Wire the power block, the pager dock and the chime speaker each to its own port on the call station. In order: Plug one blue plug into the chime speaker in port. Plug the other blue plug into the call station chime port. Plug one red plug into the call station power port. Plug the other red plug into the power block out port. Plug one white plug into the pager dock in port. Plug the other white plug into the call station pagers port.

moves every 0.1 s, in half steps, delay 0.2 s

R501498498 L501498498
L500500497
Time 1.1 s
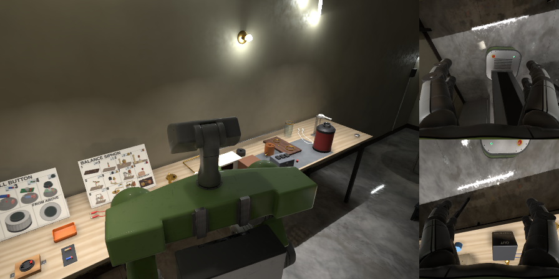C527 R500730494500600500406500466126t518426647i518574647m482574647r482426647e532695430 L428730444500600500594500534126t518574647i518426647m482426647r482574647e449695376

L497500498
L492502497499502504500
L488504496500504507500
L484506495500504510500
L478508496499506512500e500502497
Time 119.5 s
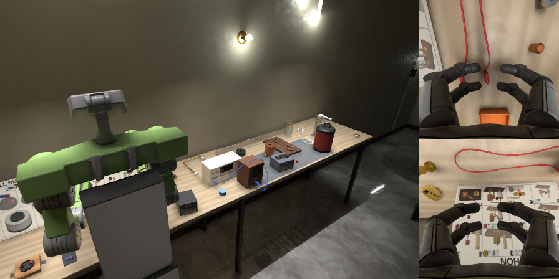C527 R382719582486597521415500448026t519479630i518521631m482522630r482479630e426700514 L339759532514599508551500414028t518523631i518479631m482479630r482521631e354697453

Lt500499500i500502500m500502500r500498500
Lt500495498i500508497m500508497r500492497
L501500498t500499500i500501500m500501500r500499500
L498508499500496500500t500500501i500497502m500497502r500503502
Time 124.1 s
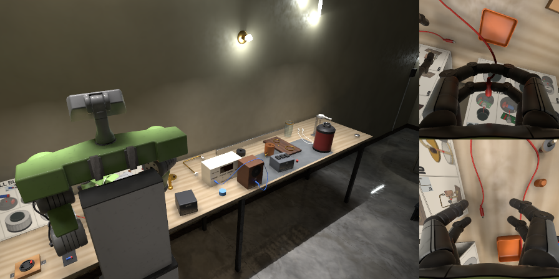C527 R333749541515599507549499413072t519456646i518544647m482544646r482456646e394691505 L295722512486597518423501437000t518506629i518496629m482489629r482510629e347698449

R504508501500500503500 L494490495
L501496498499502502500
hold
L501498498500500500500
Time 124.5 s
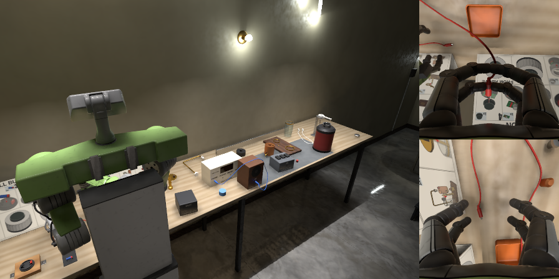C527 R333752541514599508550500413072t519456646i518544647m482544646r482456646e395693505 L292719511486596522415500447000t518506629i518496629m482489629r482510629e346698448

R503498500
hold
hold
L506498499
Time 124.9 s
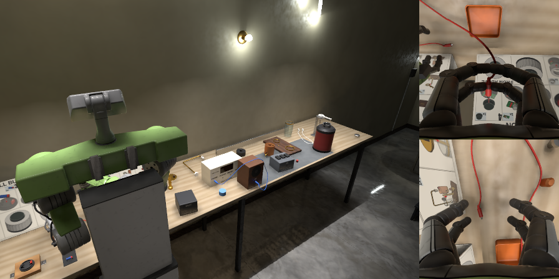C527 R332752541514599508550500413072t519456646i518544647m482544646r482456646e395693505 L291719511486597522415500447000t518506629i518496629m482489629r482510629e345698448

R506498502 L507498500
L506498502
hold
hold
hold
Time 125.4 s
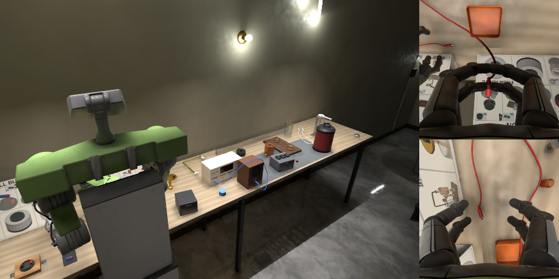C527 R333752541514599508550500413072t519456646i518544647m482544646r482456646e395693505 L292719511486597522415500447000t518506629i518496629m482489629r482510629e346698448

R502522501500496500500
R500548503500492500500
R500562503500492500500
R500558503500494500500
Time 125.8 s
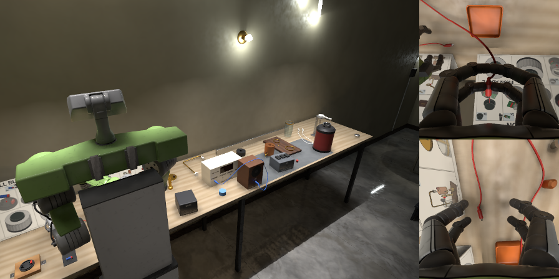C527 R333757541514599508552500415072t519456646i518544647m482544646r482456646e395695505 L292719511486596522415500447000t518506629i518496629m482489629r482510629e346698448

R504546498499496502500
R507528490500498503500
R516512479
R522498471
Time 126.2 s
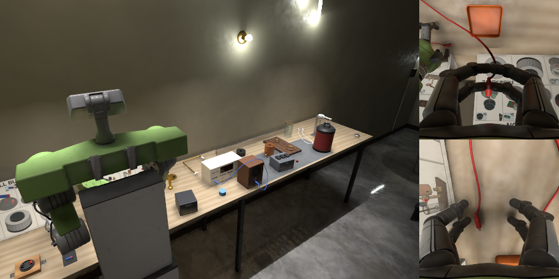C527 R333767541514599508555499416072t519456646i518544647m482544646r482456646e395699505 L292720511486597522415500447000t518506629i518496629m482489629r482510629e346698448

R523492472
R514486481
R500472500500496500500
R488460519500490500500
